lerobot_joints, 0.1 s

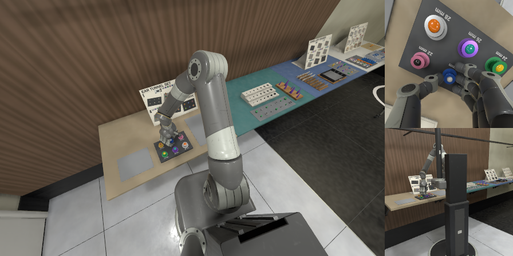R joints 6 46 30 115 -53 35 -83, 513 157 44, 0 0 -100, -63 78 0, 26, tips 0 -24 175, 30 21 178, 0 25 178, -30 21 178. Torso joints 863. Base. Camera 9 137 871, 55 -16 -82, -28 -96 0
{"j1.pos": 6.3, "j2.pos": 45.7, "j3.pos": 29.8, "j4.pos": 115.2, "j5.pos": -53.2, "j6.pos": 35.4, "j7.pos": -82.6, "grip.pos": 17, "thumb_x.pos": 0.0, "thumb_y.pos": -24.1, "thumb_z.pos": 175.3, "index_x.pos": 30.3, "index_y.pos": 21.1, "index_z.pos": 177.8, "middle_x.pos": 0.0, "middle_y.pos": 25.4, "middle_z.pos": 178.1, "ring_x.pos": -30.3, "ring_y.pos": 21.1, "ring_z.pos": 177.7, "t1.pos": 862.7, "forward.pos": 0.0, "left.pos": 0.0, "turn_left.pos": 0.0}

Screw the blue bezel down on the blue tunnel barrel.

{"j1.pos": 2.0, "j2.pos": 44.2, "j3.pos": 24.7, "j4.pos": 115.3, "j5.pos": -46.1, "j6.pos": 32.9, "j7.pos": -59.7, "grip.pos": 5, "thumb_x.pos": 0.0, "thumb_y.pos": -10.0, "thumb_z.pos": 169.7, "index_x.pos": 30.3, "index_y.pos": 15.3, "index_z.pos": 175.3, "middle_x.pos": 0.0, "middle_y.pos": 14.7, "middle_z.pos": 175.0, "ring_x.pos": -30.3, "ring_y.pos": 15.2, "ring_z.pos": 175.2, "t1.pos": 862.7, "forward.pos": 0.0, "left.pos": 0.0, "turn_left.pos": 0.0}
